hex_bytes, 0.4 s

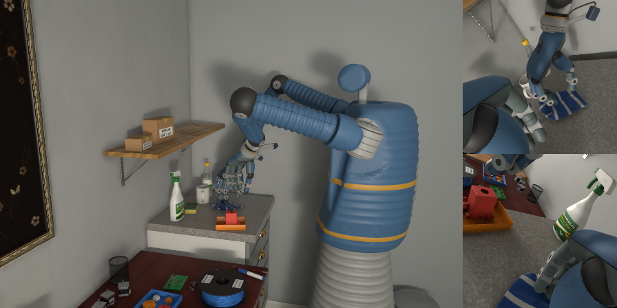R 1 705 2082, 0 100 -1, -81 0 -59, 56, tips 26 34 198, 37 115 199, 7 116 199, -22 117 194. L 56 571 1841, 0 100 0, 57 0 -82, 41, tips 27 -41 198, 37 -108 199, 7 -108 199, -22 -109 194. Camera 1637, 0 21 98, 100 0 0

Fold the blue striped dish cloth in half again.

7EF80E9197FF7EA831A2A800800800800800800800800800800800800800800800800800800BC7800800800800800800800800800800800800
